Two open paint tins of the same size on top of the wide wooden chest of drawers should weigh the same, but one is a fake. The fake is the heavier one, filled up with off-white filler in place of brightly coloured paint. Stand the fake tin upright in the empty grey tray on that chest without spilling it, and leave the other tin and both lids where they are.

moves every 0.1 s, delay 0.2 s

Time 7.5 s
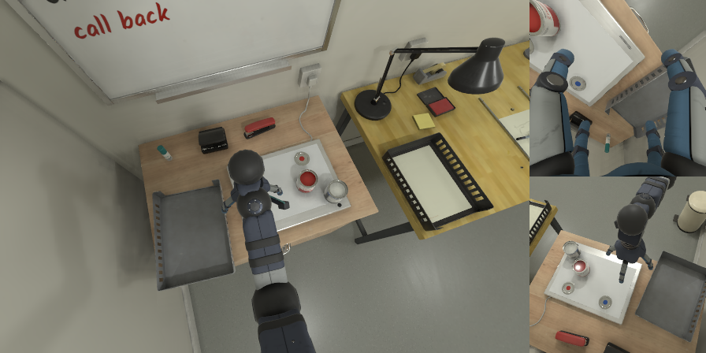C569 R492669296500600500405500469150t500414647i586500647m500586647r414500647e507627233

hold
R502501501501504500500t500504500i496500500m500496500r504500500
R505503503502512501500t500507500i493500500m500493500r507500500
R510505505503520501500t500510500i490500500m500490500r510500500
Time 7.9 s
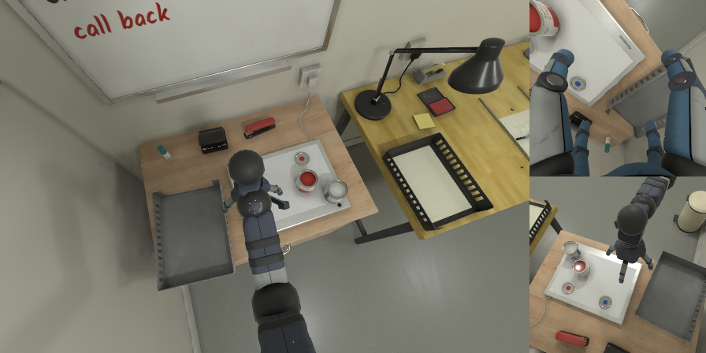C569 R493669296500600500405500470150t500414647i586500647m500586647r414500647e507627233

R513506507504526501500t500510500i490500500m500490500r510500500
R516506508504531502500t500509500i491500500m500491500r509500500
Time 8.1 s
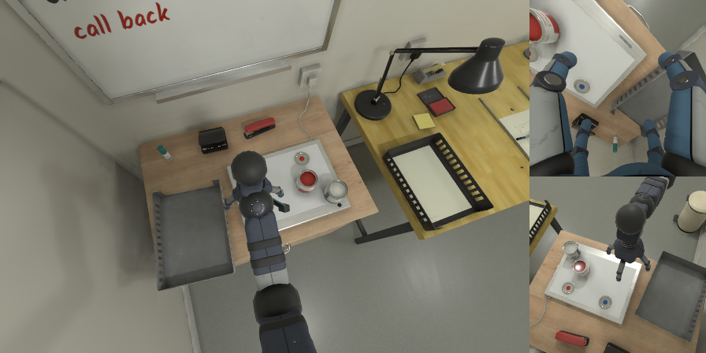C569 R494670297499600502402500481144t500420647i580500647m500580647r420500647e507627233

R517507508505534503500t500506500i496500500m500496500r504500500
R517507507505535503500t500501500i497500500m500497500r503500500
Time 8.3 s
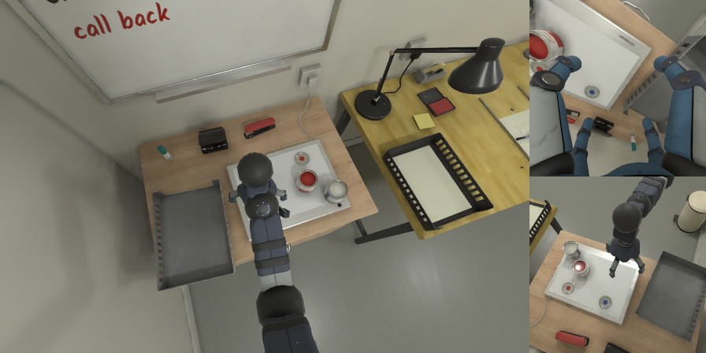C569 R497672298499600505400499503131t500426647i574500647m500574647r426500647e509628232

R517507506505534504500t500503501i487500501m500487501r513500501
R518507507505534505500t500496500i500500499m500500499r500500499
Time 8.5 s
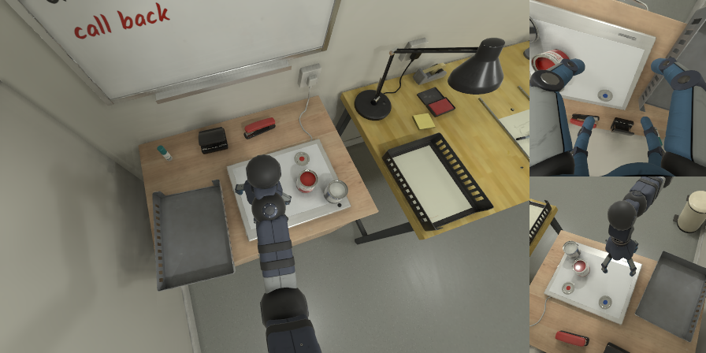C569 R501673300499600509404496529125t500430647i571500647m500571647r429500647e510629231

R518507506505535505500t500500499i501500499m500501499r499500499
R518506506505535505500t500501499i505500499
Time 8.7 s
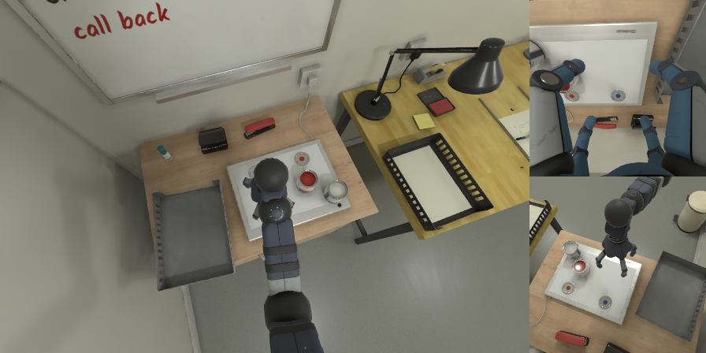C569 R505675302498599513415492552118t500431647i565500648m500565648r435500648e512630230

R519506506505534506500
R519506505505534506500t500501500
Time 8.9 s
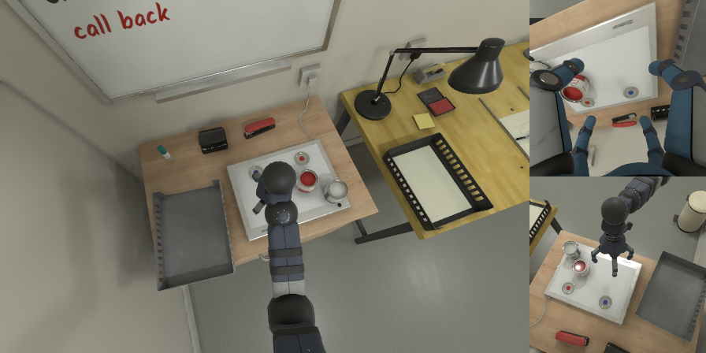C569 R509676303499598517433486573123t500429647i568500647m500568647r432500647e514631228

R518506505506534506500
R518506504506534507500
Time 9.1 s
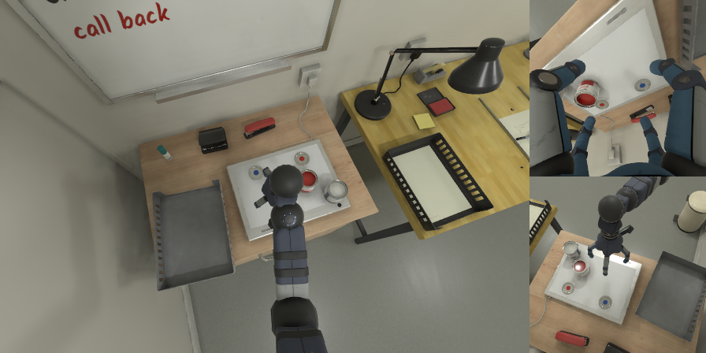C569 R513678305499598521455481587122t500431647i569500647m500569646r431500646e515632227

R519506503505534508500
R520505504506533509500
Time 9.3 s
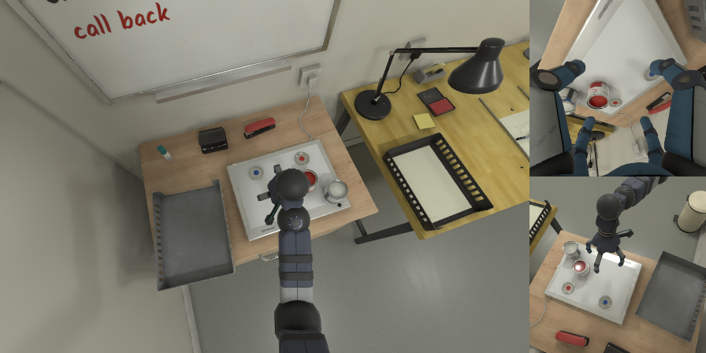C569 R517679306501597525480475595122t500431647i569500647m500569646r431500646e517632225

R520506503506533509500
R519506501506533510500
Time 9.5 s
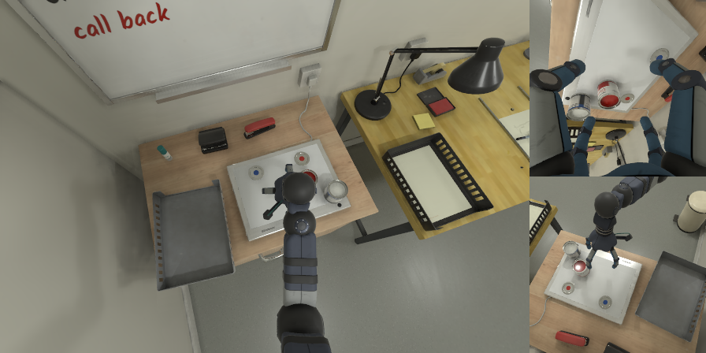C569 R521680307501596529507471595122t500431647i569500647m500569646r431500646e518633223

R520505502506533510500
R520505501507533510500e506504490
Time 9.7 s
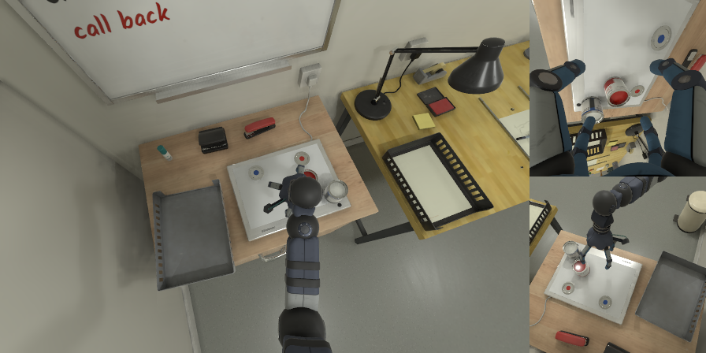C569 R526681307502594533533468589122t500431647i569500647m500569646r431500646e519634222

R521505501507532511500e508504489
R520504499507532512500
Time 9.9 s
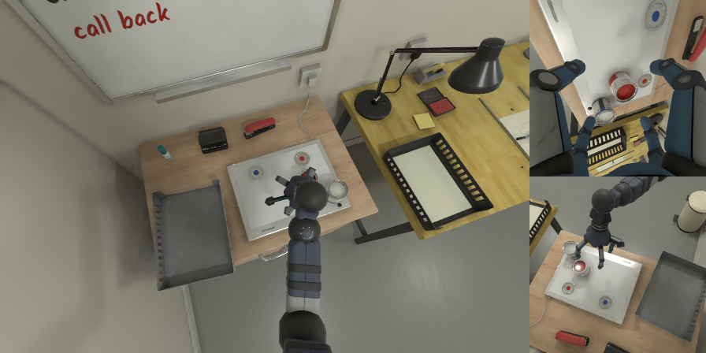C569 R530682308504593537556468576122t500431647i569500647m500569646r431500646e519634220

R519504500508532512500
R519504499508532512500
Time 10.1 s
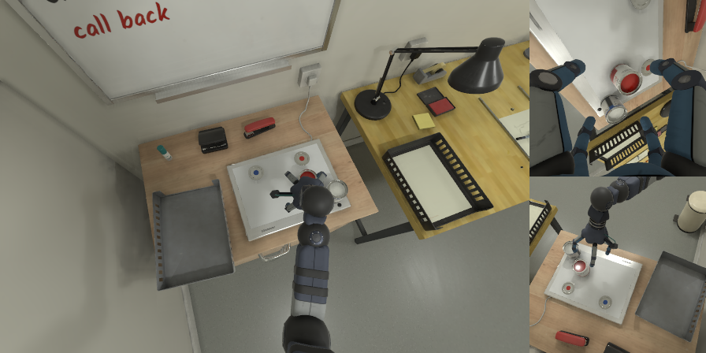C569 R535683308506591540576470558122t500431647i569500647m500569646r431500646e521635218

R519504499508532513500
R519504498508531513500
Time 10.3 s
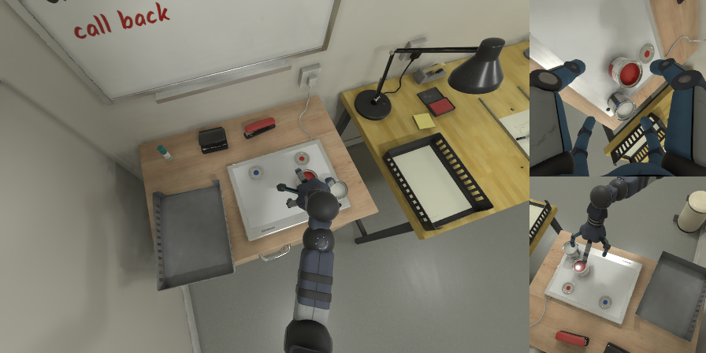C569 R539684308508589544590475535122t500431647i569500647m500569646r431500646e522636216

R520503497509531513500
R520503497509531514500
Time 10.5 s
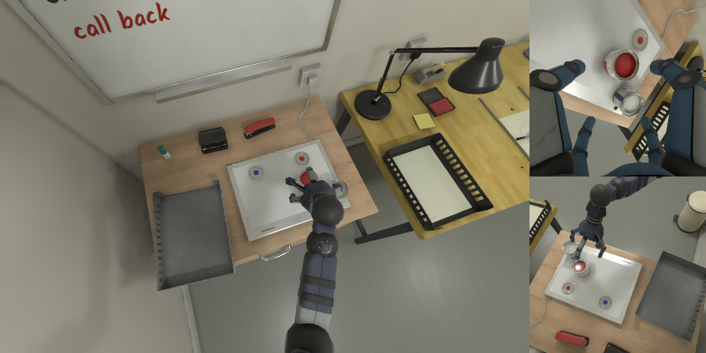C569 R543685308510588547598483511122t500431647i569500647m500569646r431500646e522637214

R519503496509530515500
R519503496510530515500
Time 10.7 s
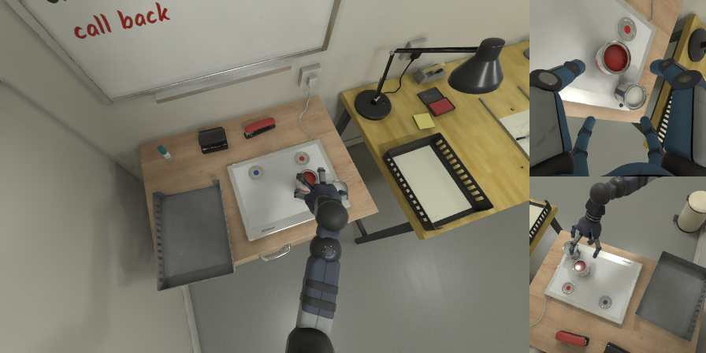C569 R548686307513585550599493486122t500431647i569500647m500569646r431500646e523637212

R519503495511530515500
R518503494510529514500
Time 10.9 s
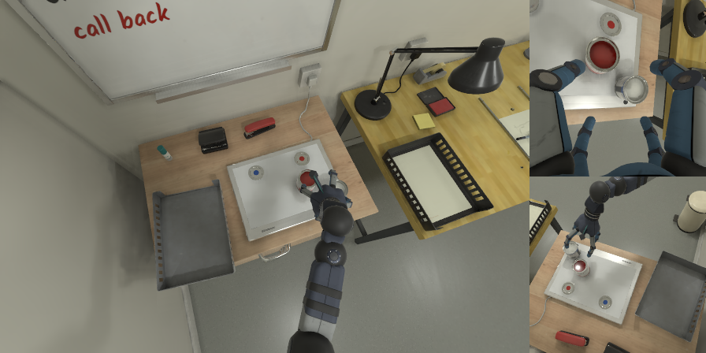C569 R552686306515583553593506464122t500431647i569500647m500569646r431500646e523638210

R517502494510527514500
R515502495509524513500
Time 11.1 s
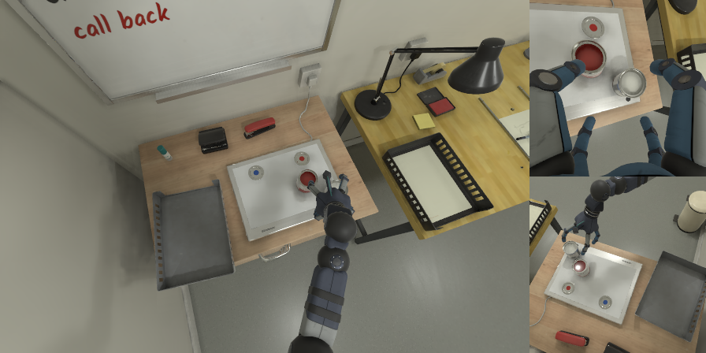C569 R556687305518581556581520445122t500431647i569500647m500569646r431500646e523638207

R513501495508519511500
R509501497507514508500
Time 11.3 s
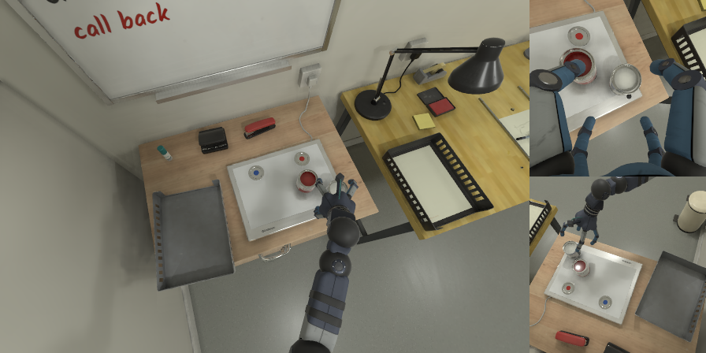C569 R560687304521579558566533432122t500431647i569500647m500569646r431500646e523639205

R506501497505511506500
R504501498502506503500
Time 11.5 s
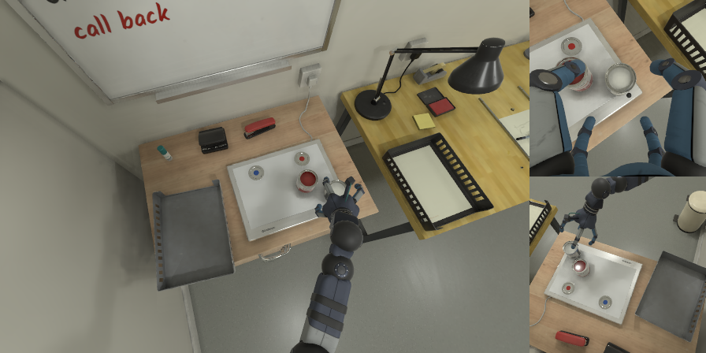C569 R563687303523577560553541426122t500431647i569500647m500569646r431500646e523639204

R502500499501502501500
hold
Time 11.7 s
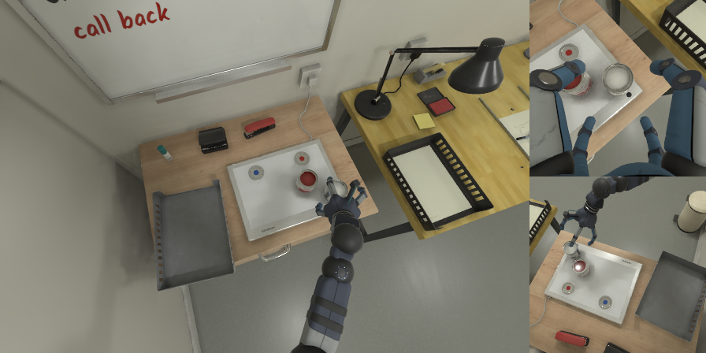C569 R564688303524576560546546424122t500431647i569500647m500569646r431500646e523639203

hold
R500501502t500501500i499500500m500499500r501500500
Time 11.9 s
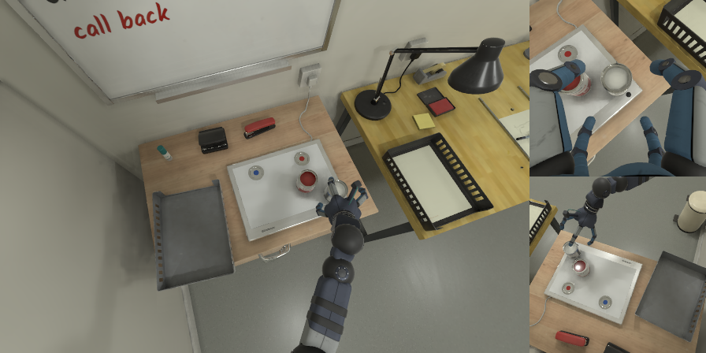C569 R564688302524576560545546424122t500431647i569500647m500569646r431500646e523639203

R501507505499500500500t500504500i496500500m500495500r505500500
R503514509498500500500t500505500i495500500m500494500r506500500
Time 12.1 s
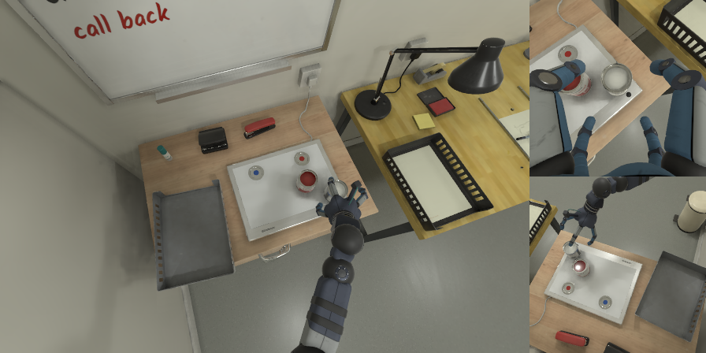C569 R564688303524576561546546424122t500431647i569500647m500569646r431500646e523639203

R505521513498500501500i495500500m500494500r506500500
R506525515498500501500t500503500i495500500m500494500r506500500
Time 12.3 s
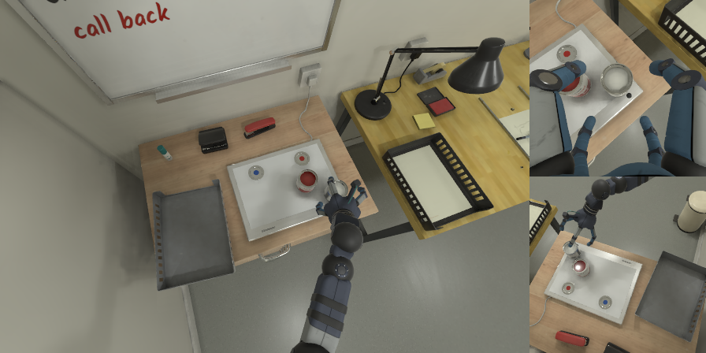C569 R564690304524576560545546423117t500433647i567500646m500566646r434500646e523639204

R506526516498500501500i495500500m500494500r506500500
R505525515498500501500t500502500i495500500m500494500r506500500
